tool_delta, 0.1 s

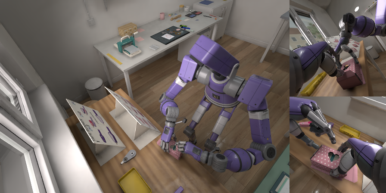R 88 961 466, 21 96 -20, -64 -2 -77, 71, tips 15 3 124, 21 90 126, 4 90 125, -13 90 122. L 133 912 424, -58 74 34, 64 67 -38, 32, tips 15 -15 124, 16 -80 125, 6 -44 74, -10 -40 66. Base. Camera 1001, -6 73 69, 100 9 0

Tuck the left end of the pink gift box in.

R501500501500500500485t501514500i500493500m500495499r500498500 L496515491486500500498t500498499i500500500m500500500r500500500 B500500500
